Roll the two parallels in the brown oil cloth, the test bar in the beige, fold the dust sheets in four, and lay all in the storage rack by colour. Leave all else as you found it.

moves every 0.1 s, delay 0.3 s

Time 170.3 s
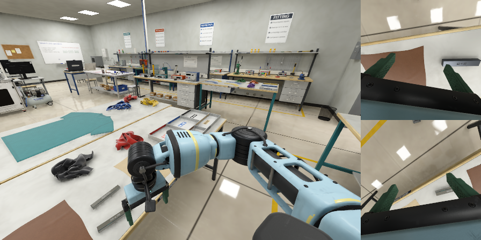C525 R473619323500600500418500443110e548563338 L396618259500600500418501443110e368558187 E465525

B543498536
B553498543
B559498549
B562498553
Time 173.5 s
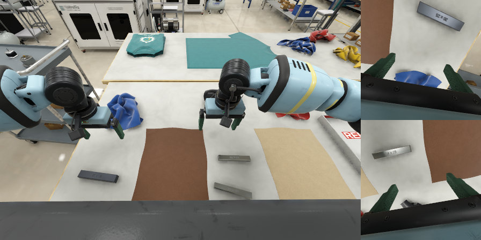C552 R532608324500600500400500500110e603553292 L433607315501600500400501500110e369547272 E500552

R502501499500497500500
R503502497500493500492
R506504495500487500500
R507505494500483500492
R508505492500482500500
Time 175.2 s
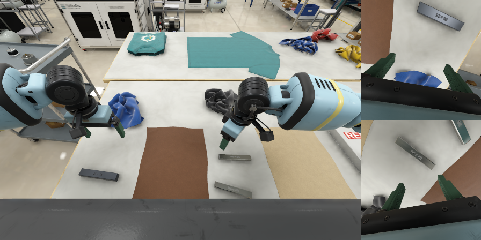C552 R544616313500600501437500422069e615555284 L433607315501600500400501500110e369547272 E500552

R504502496499491500500
R503502497499493500500e503496498
R500502497500493500500e500479503
R500501498500495500495e497456507
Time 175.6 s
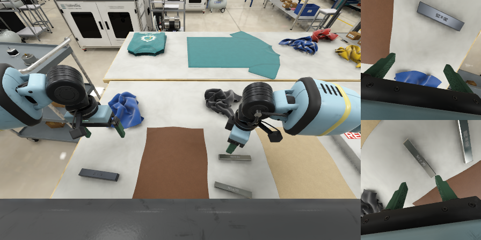C552 R546617311500600500455500411063e617555282 L433607315501600500400501500110e369547272 E500552

R502500499500497500500e490443509
R503500500e492457505
Re495482502
hold
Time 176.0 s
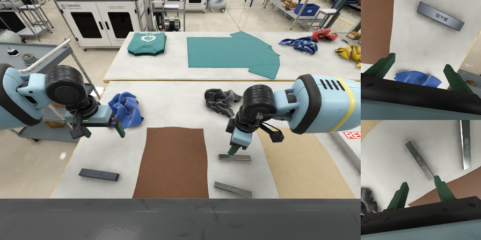C552 R547618310500600500462500407058e615539284 L433608315501600500400501500110e369547272 E500552

hold
hold
hold
hold
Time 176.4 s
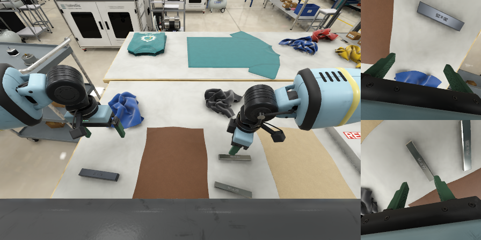C552 R547618310500600500462500407058e614534285 L433607315501600500400501500110e369547272 E500552

R498500498499502501500
R494500496498504503500
R491500494497507505500e500499500
R488500491495510507500e499498500
R483499489494512508500e500500500
R480497487492514510500e501501499
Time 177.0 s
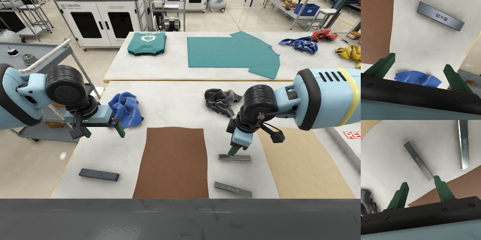C552 R545618309497600498459497409058e614535285 L433607315501600500400501500110e369547272 E500552

R477496485490517511500e502501499
R474494485488520512500e502500499
R471492486486523513500e502501499
R469488487484526513500e501501499
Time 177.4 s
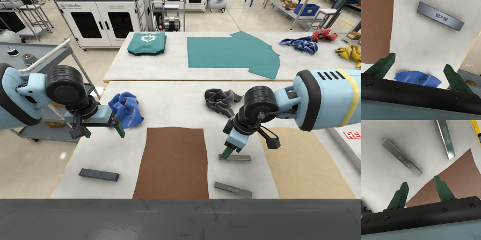C552 R538617304483598490443481420058e614534284 L433607315501600500400501500110e369547272 E500552

R468485489482528513500e502501499
R466482492480531514500e501501499
R466480495477533514500e502502499
R467476500474535514500e503501498
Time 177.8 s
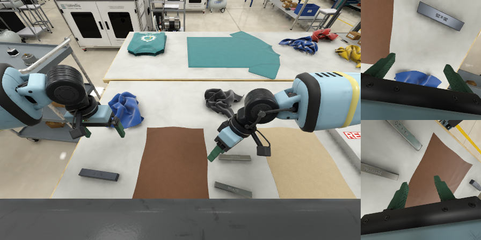C552 R525613298459589480425455452058e614535284 L433607315501600500400501500110e369547273 E500552

R469475506471537513500e502502499
R471473513469538513500e501502499
R475474519467539513500e501503499
R480475525466541513500e502502498
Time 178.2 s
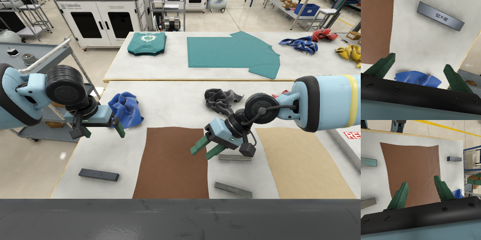C552 R510603296432570479427433512058e614535284 L433607315501600500400501500110e369547272 E500552

R485478530464541513500e503504498
R491481535463541513500e504504498
R498486539462541513500
R505492540462541514500
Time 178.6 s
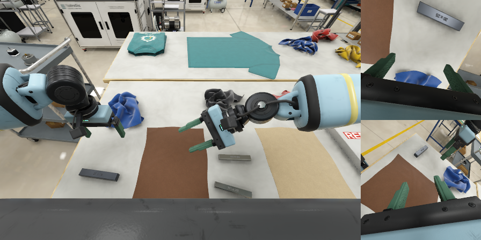C552 R500592306413548497468446578058e615535284 L433608315501600500400501500110e369547273 E500552

R512497540462541513500
R518504537462541513500e503505498
R522510534464540512500e503508498
R527516528465539512500
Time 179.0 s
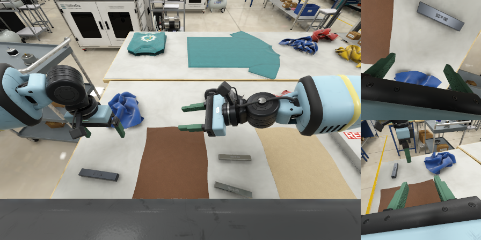C552 R500587323412537528531500595058e616536283 L433607315501600500400501500110e369547272 E500552

R531518522466539511500
R533524514466538509500
R533525508468537508500
R533527501469536507500
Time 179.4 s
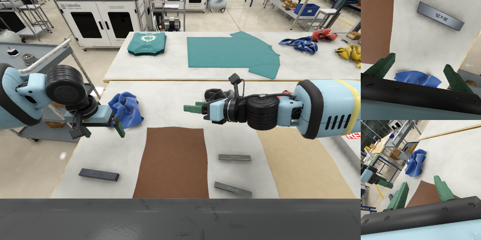C552 R511592337430546555571552548058e617539282 L433608315501600500400501500110e369547272 E500552

R533527493471534505500e504508497
R532525487472532503500
R530525481473530502500
R526522477476528501500
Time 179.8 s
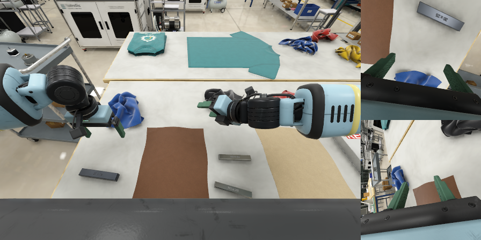C552 R525603339456567559570567476058e618542281 L433608315501600500400501500110e369547272 E500552

R524519474477526499500e502506498
R522515473478524498500
R520513472480522498500
R517510473482519497500
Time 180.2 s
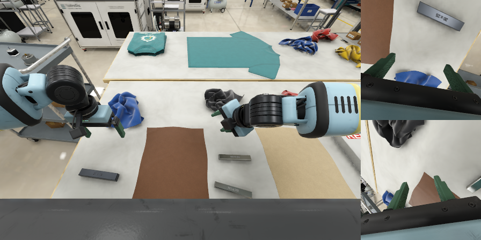C552 R538614330477587544546550426058e620544280 L433607315501600500400501500110e369547272 E500552

R514507474484517497500
R512505476486515496500e502504499
R510503478487512496500e502505499
R508502481489509497500
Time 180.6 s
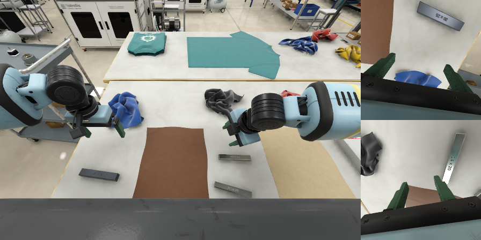C552 R546619318491597522520523405058e621544279 L433608315501600500400501500110e369547273 E500552

R506500485492508497500
R505500488494506498500
R503500492496504499500
R502500496497502499500
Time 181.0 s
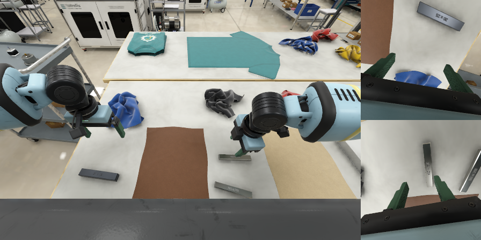C552 R550620309498600506503506400058e621546279 L433607315501600500400501500110e369547272 E500552

hold
hold
hold
R500513499500500500488
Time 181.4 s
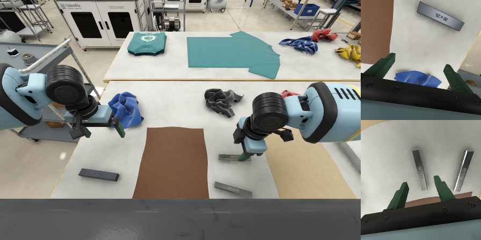C552 R552620305500600500498500400058e621546279 L433607315501600500400501500110e369547272 E500552

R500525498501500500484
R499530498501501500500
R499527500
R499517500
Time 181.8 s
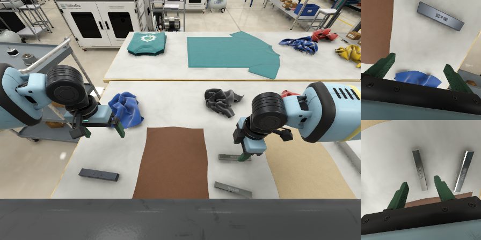C552 R552623305500600500498500400047e621548279 L433607315501600500400501500110e369547272 E500552

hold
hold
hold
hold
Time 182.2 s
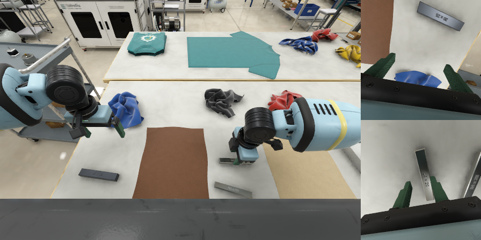C552 R551632305500600501497501400042e619552280 L433607315501600500400501500110e369547272 E500552

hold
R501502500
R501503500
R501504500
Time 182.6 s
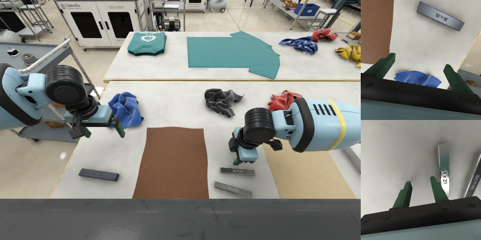C552 R551633305500600501497501400042e619552279 L433607315501600500400501500110e369547272 E500552

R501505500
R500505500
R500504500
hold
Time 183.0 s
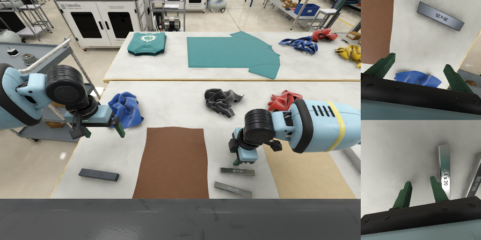C552 R552634305500600501497501400042e620553279 L433607315501600500400501500110e369547272 E500552

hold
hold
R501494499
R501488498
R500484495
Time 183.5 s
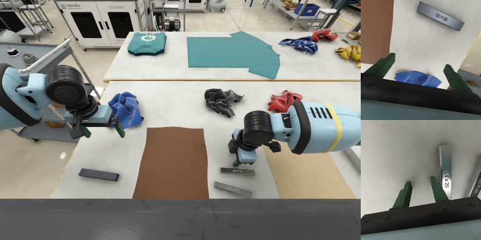C552 R552635305500600501497501400042e619554279 L433607315501600500400501500110e369547272 E500552

R500484490499501500500
R499489481499502500500
R499496474500502501500e506497493
R500503474
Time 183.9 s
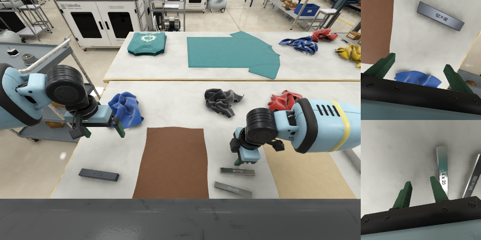C552 R552630303500600501497501400042e621551278 L433607315501600500400501500110e369547272 E500552

R501508480
R501512488
R500513496
R500512500
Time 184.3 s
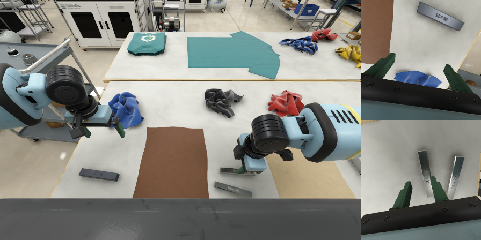C552 R552629293499600501495501400042e624552275 L433608315501600500400501500110e369547273 E500552

R500509501
R500505500
R500502500
hold
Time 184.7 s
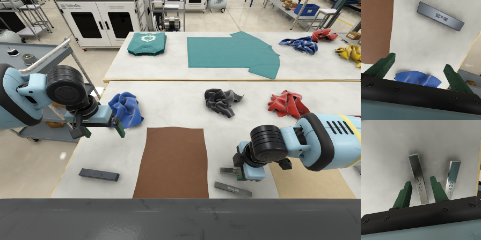C552 R552634291499600500495500400042e623555275 L433608315501600500400501500110e369547272 E500552

hold
R500500500500500500460
R500500500500500500460
R500500500500500500460
R500500500500500500472
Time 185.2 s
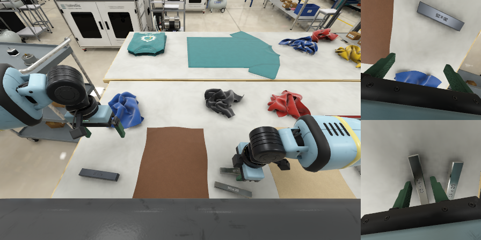C552 R552635291499600500495500400042e623555275 L433608315501600500400501500110e369547273 E500552

hold
hold
hold
hold
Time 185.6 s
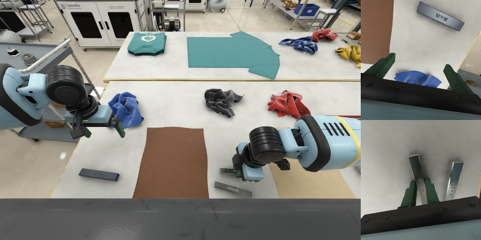C552 R552635291499600500495500400020e623555275 L433608315501600500400501500110e369547273 E500552

R498496498
R496493495500502500500
R492494491500508500500
R489497488499513499500
R489499488499514499500
R492501490500513500500
R496503494500508500500
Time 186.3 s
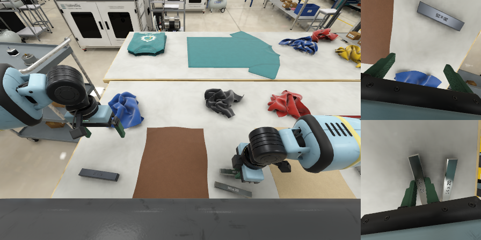C552 R549634289500600500486500401020e621556277 L433608315501600500400501500110e369547273 E500552

R499504497
hold
hold
hold
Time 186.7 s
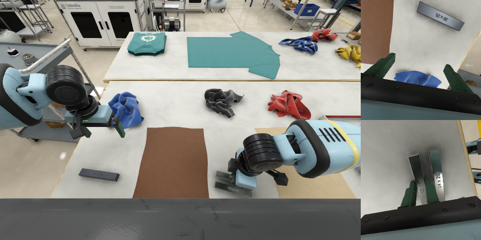C552 R547635285500600500472500404020e620558278 L433608315501600500400501500110e369547273 E500552

R500500500500500500514
R500500500500500500505
hold
hold
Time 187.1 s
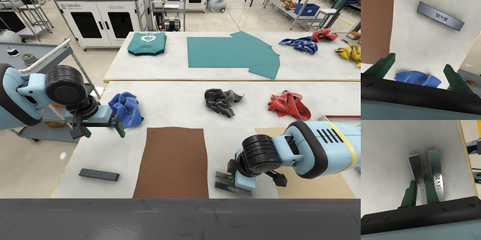C552 R547635285500600499472500404022e620558278 L433608315501600500400501500110e369547272 E500552

hold
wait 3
R500495500
R500490499500500500513
R499489498
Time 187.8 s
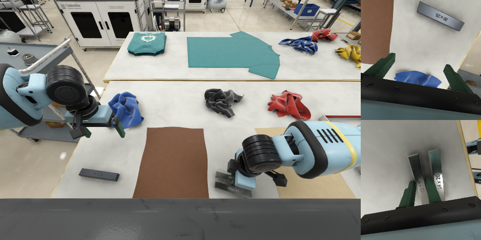C552 R547635285500600499472500404025e620558278 L433608315501600500400501500110e369547273 E500552

R499491496500500500527e500493502
R497494494
R496497491500500500521
R496499493
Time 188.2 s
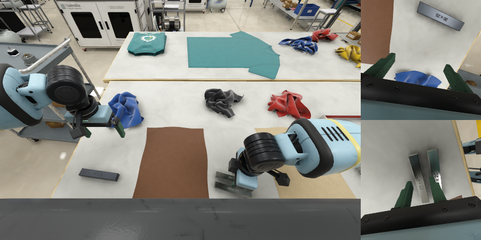C552 R546631284500600500472500404044e620556278 L433608315501600500400501500110e369547273 E500552

R498502495
R499508497
R499514499
R500514499
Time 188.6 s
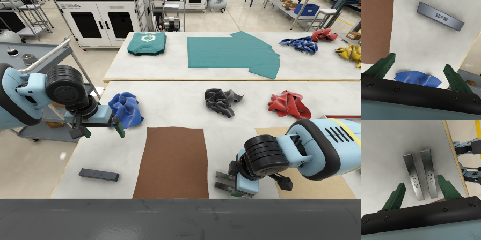C552 R545630281500600500472500404073e619556279 L433607315501600500400501500110e369547272 E500552

R500511500
hold
R500502500
hold
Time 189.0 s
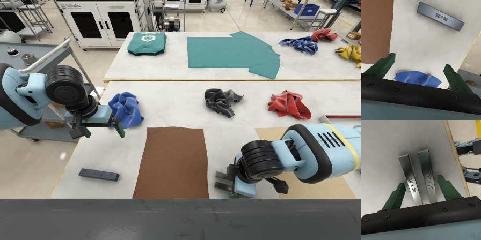C552 R545635280500600500472500404073e619559279 L433607315501600500400501500110e369547272 E500552

hold
R500500500499500500492
R501500499
hold
hold
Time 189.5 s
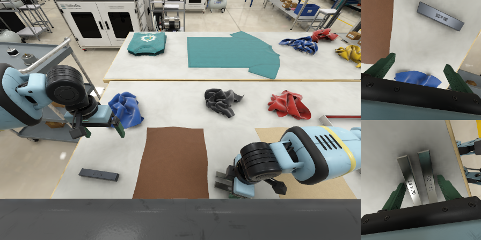C552 R545636281500600500472500404073e619560279 L433607315501600500400501500110e369547272 E500552

R500499500500500500491
hold
hold
R500499501
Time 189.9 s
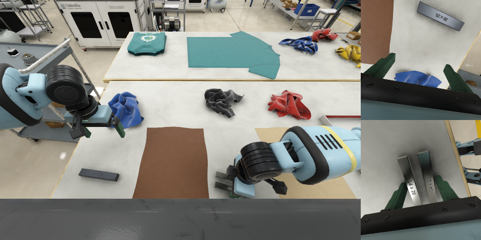C552 R545636280500600499472499404058e619559279 L433607315501600500400501500110e369547272 E500552

hold
hold
R500500500
R500500500500500500460
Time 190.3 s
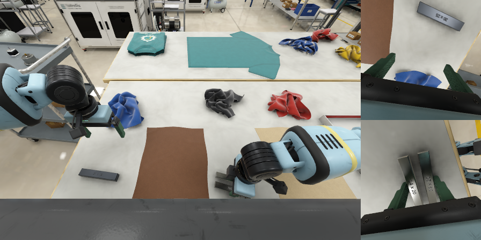C552 R545636281500600499472499404056e619559279 L433607315501600500400501500110e369547272 E500552

R500500500500500500460
R500500500500500500460
R500500500500500500460
hold
hold
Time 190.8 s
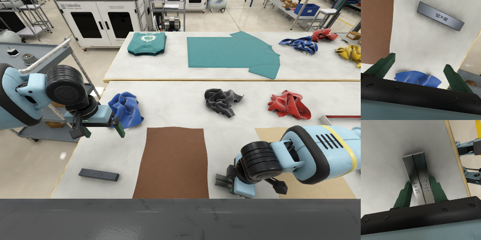C552 R545636280500600499472500404040e619559279 L433607315501600500400501500110e369547272 E500552

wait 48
R498492502
R496484506
R490481512500499500500
R483483518500497500500
R478486523501496500500
R475489527501496500500e477491520
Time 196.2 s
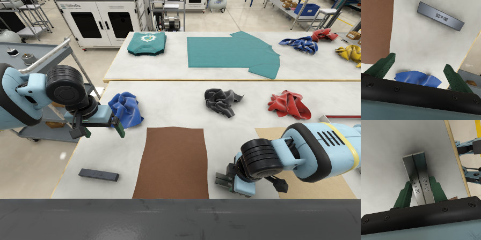C552 R544632282500600499472499404040e617557281 L433607315501600500400501500110e369547272 E500552

R472491531500496500500e473491521
R469492534500495501500e470494521
R468494535500495501500e469497519
R468495534501496500500
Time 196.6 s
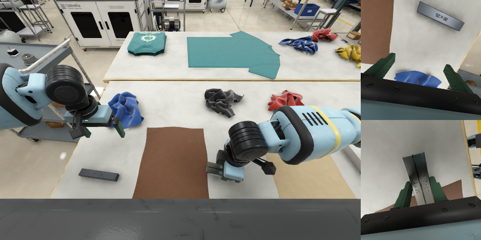C552 R534627293501600500477500403040e607554289 L433607315500600500400500500110e369547272 E500552

R469497533501496500500
R470500531501496500500
R471500531501496500500
R471500531500496500500
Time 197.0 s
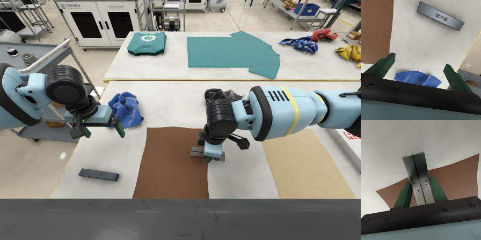C552 R520625308500600500484500401040e593553297 L433607315501600500400501500110e369547272 E500552

R470502531500496501500
R470503531501497501500
R472505531501497500500e463502505
R474505530501496500500e463501504
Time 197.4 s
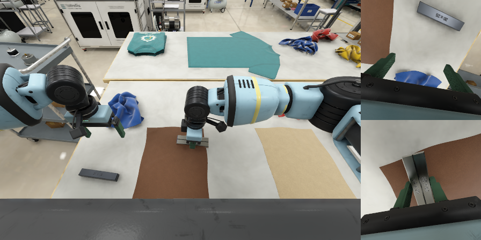C552 R507626322500600499490499400040e578555302 L433607315500600500400500500110e369547272 E500552

R480504523501497500500
R487503515
R494501507
R499499502500499500500
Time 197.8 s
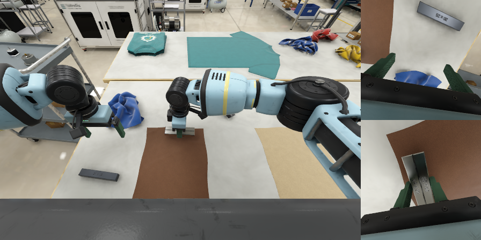C552 R496628335500600500496500400040e563557303 L433607315500600500400500500110e369547272 E500552

hold
R500498500500500500500
hold
hold
